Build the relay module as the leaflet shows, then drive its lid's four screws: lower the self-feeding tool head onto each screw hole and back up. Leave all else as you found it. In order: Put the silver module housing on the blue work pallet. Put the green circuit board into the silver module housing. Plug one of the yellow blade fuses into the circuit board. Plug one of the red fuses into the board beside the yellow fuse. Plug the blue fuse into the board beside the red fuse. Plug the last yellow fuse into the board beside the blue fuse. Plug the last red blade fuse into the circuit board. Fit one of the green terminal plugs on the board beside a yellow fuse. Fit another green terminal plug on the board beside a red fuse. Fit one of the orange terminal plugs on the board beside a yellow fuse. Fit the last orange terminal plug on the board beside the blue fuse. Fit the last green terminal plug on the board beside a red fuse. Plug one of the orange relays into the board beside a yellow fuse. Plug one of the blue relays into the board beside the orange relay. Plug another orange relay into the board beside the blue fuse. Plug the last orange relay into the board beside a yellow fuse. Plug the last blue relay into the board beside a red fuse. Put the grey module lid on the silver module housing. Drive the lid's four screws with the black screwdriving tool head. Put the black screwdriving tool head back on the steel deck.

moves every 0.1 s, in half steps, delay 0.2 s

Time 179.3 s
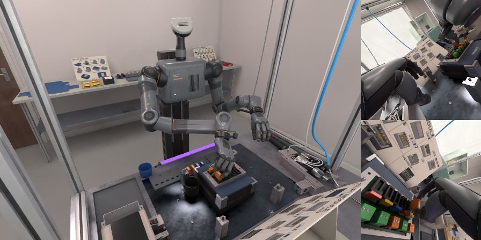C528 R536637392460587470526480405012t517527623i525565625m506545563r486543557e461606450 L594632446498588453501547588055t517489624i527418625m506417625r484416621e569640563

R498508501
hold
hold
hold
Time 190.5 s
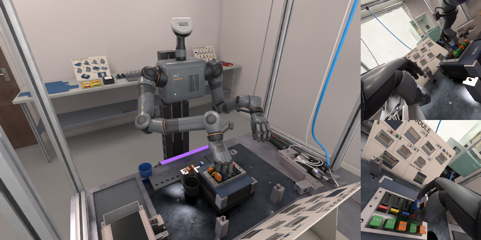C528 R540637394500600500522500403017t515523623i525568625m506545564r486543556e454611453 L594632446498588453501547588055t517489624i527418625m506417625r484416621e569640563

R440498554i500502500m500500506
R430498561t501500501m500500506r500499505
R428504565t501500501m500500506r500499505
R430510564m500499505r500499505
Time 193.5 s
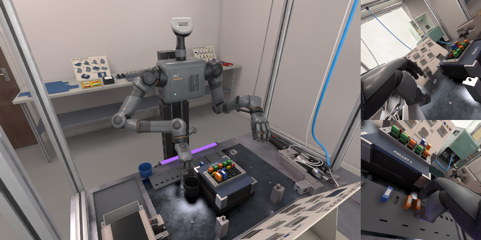C528 R504663426500600500524500403015t517525624i526569625m506544575r487540567e413622481 L594632446498588453501547588055t517489624i527418625m506417625r484416621e569640563

Rt501505499i500497499
Rt501514497i499491497m500500497r500500498
Rt502522494i499484495r500500497
Rt502521494i499482494m500500497
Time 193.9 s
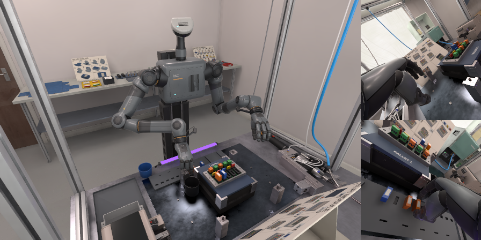C528 R504663426500600500524500403013t517525624i525566625m506544575r487540567e413622481 L594632446498588453501547588055t517489624i527418625m506417625r484416621e569640563

Rt503521494i499481494m500500497r500500497
Ri498481493m500500497r500500497
R500498500m500500497
R500490500m500500497r500500497
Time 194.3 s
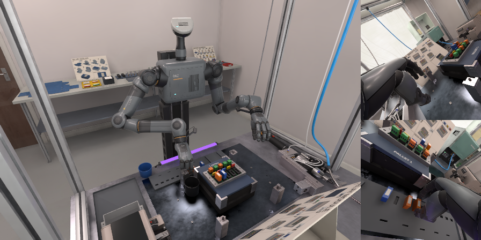C528 R504663426500600500524500403011t516527623i525566625m506544571r487540563e413622481 L594632446498588453501547588055t517489624i527418625m506417625r484416621e569640563

R500476500
R502454499m500500497r500500497e500488482
R504436495
R518422486m500500497r500501498
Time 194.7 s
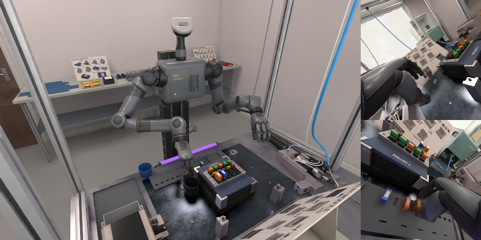C528 R504659426500600500524500403011t515528623i525566624m506544567r487540560e413622480 L594632446498588453501547588055t517489624i527418625m506417625r484416621e569640563

R534412478
R551420464
R564434455t506520494m500501499r500501499
R574452448
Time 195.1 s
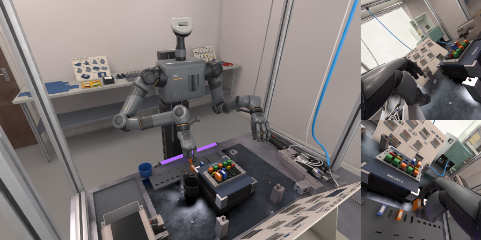C528 R510641423500600500524500403010t514528623i525566624m506544564r487541557e418620473 L594632446498588453501547588055t517489624i527418625m506417625r484416621e569640563

R581464444
R583472443e582470450
R584476445
R585478442497498499500
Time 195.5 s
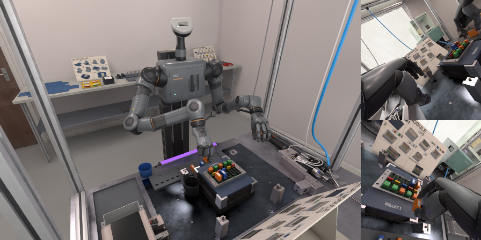C528 R527631411500600501524501403011t515527623i525566624m506545563r487542557e437616460 L594632446498588453501547588055t517489624i527418625m506417625r484416621e569640563

R579486445
R554518461
R526546480
R508546494
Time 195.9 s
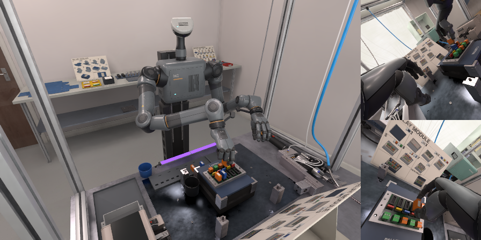C528 R544628399499600500525501403011t515527623i525566624m506545563r487542557e455609452 L594632446498588453501547588055t517489624i527418625m506417625r484416621e569640563

R500530500
R498514501
hold
hold
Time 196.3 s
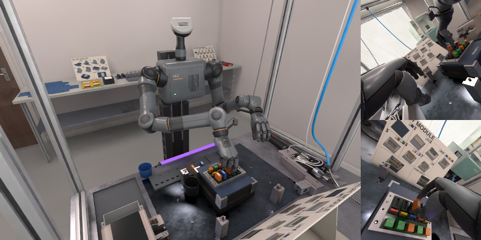C528 R546636398500600500525500403011t515527623i525566624m506545563r487542557e458610453 L594632446498588453501547588055t517489624i527418625m506417625r484416621e569640563

hold
R498502501496506497500
R498504501494510497500
R498506501
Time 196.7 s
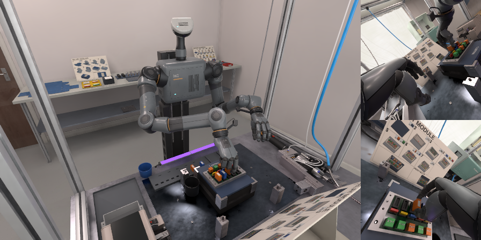C528 R546636397500600499524499403011t515527623i525566624m506545563r487542557e458610453 L594632446498588453501547588055t517489624i527418625m506417625r484416621e569640563

R500506500
hold
hold
hold
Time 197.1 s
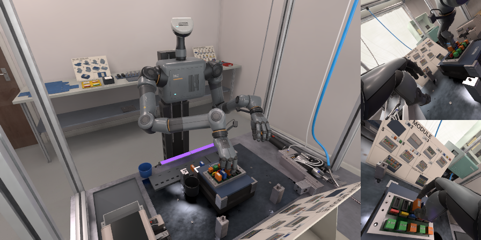C528 R546637398501600497521497402011t515527623i525566624m506545563r487542557e457611454 L594632446498588453501547588055t517489624i527418625m506417625r484416621e569640563

R499504498
R499506498
R497512499t506521493i498481493r500501500
R497518499
R499526498
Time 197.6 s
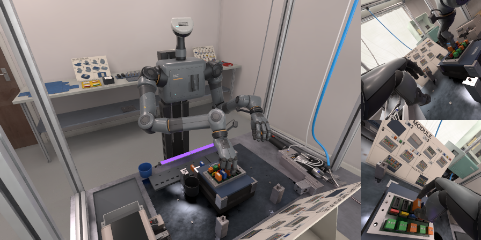C528 R546638397501600497521496402011t515527623i525566624m506545563r486542557e457612454 L594632446498588453501547588055t517489624i527418625m506417625r484416621e569640563

R499530498
R499526498503502501500
hold
hold
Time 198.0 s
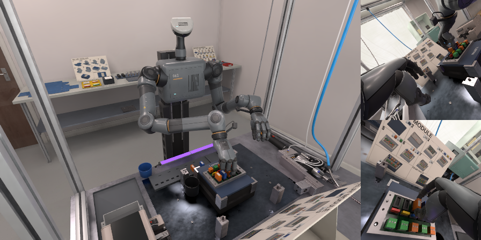C528 R546639397502600496521496402011t516528623i525566624m506545563r486543557e457612455 L594632446498588453501547588055t517489624i527418625m506417625r484416621e569640563

R499518498t505515496i499485495
R500512500t502505499i500495499e496498497
R500510500t500499500i500501500
R499506498501500502500t500499500i500501500
R499500498t500498500i500502500
